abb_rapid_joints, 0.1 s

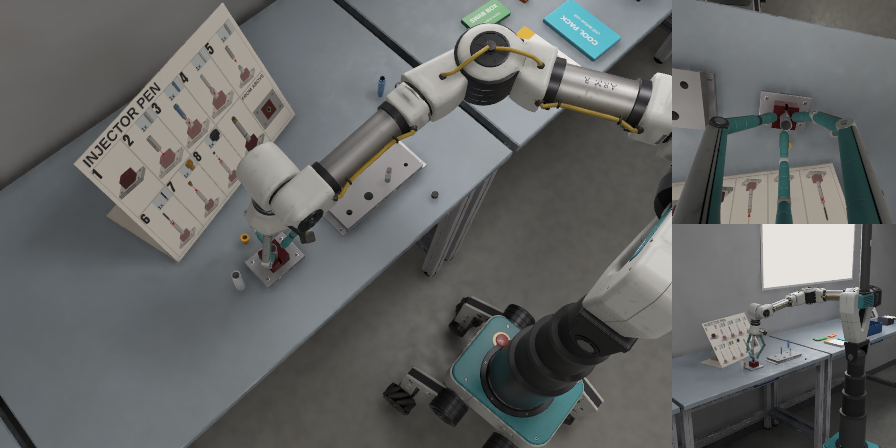R joints 90 -15 -102 68 92 -76 20, 547 277 72, 4 5 -100, 46 89 6, 27, tips 0 -19 199, 17 11 199, -18 11 200. Torso joints 399. Base. Camera 160 532 1208, 27 -30 -92, -75 -67 0
MoveAbsJ [90.3,-15.0,-101.8,67.6,92.0,-75.9,20.1], vmax, fine, tool0;
g_MoveTo 27.0;
Set_thumb [0.0,-19.1,199.3];
Set_index [17.1,10.5,199.4];
Set_middle [-17.7,10.5,199.5];
Set_torso [398.9];
Set_base [0.0,0.0,0.0];

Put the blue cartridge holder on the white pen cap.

MoveAbsJ [93.3,-11.5,-99.3,71.5,93.9,-78.7,20.0], vmax, fine, tool0;
g_MoveTo 27.2;
Set_thumb [0.0,-19.7,199.5];
Set_index [17.6,10.5,199.4];
Set_middle [-18.2,10.6,199.5];
Set_base [0.1,0.0,0.0];
